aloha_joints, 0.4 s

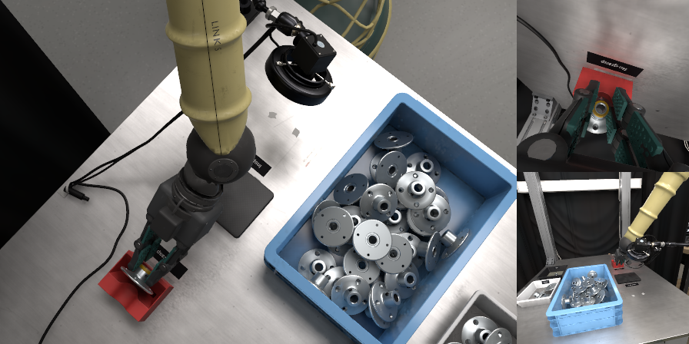R joints 139 -6 7 104 -93 -31 128, 868 -218 856, 58 -43 -70, 59 80 0, 22. Torso joints 480. Camera 930 -60 1697, -24 -2 -97, -7 100 0
[2.424, -0.096, 0.119, 1.818, -1.616, -0.542, 2.228, 0.19, 0.480]

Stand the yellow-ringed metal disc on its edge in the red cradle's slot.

[2.424, -0.096, 0.118, 1.819, -1.618, -0.541, 2.230, 0.28, 0.480]
